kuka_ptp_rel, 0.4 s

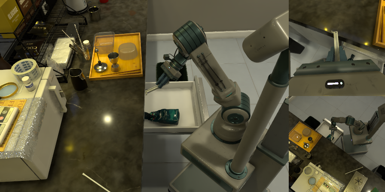R joints -32 33 -58 130 -101 -78 -151, 464 53 910, 21 70 -68, 96 -29 0, 15. Torso joints 455. Camera -188 704 1830, 52 -43 -74, -69 -72 -6

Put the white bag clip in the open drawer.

PTP_REL {A1 14.60, A2 13.15, A3 5.45, A4 -7.65, A5 4.20, A6 -5.81, A7 -7.39}
GRIP(8.0)
